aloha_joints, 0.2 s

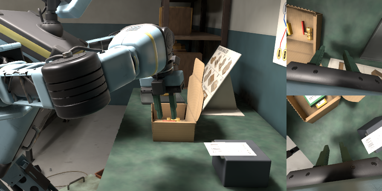R joints 131 48 -85 113 -85 89 -3, 496 -189 996, 18 10 -98, 93 -35 13, 30. L joints 132 42 -92 103 92 -89 59, 542 201 974, 16 -1 -99, 3 100 0, 53. Torso joints 367. Base. Camera 422 -941 1253, 1 97 -26, 100 0 1
[2.297, 0.738, -1.597, 1.791, 1.603, -1.561, 1.026, 0.48, 2.278, 0.830, -1.482, 1.975, -1.485, 1.561, -0.058, 0.28, 0.367, 0.000, 0.000, 0.000]

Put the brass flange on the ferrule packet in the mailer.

[2.285, 0.886, -1.577, 1.787, 1.594, -1.584, 0.876, 0.48, 2.279, 0.829, -1.481, 1.974, -1.485, 1.562, -0.058, 0.28, 0.367, 0.000, 0.000, 0.000]
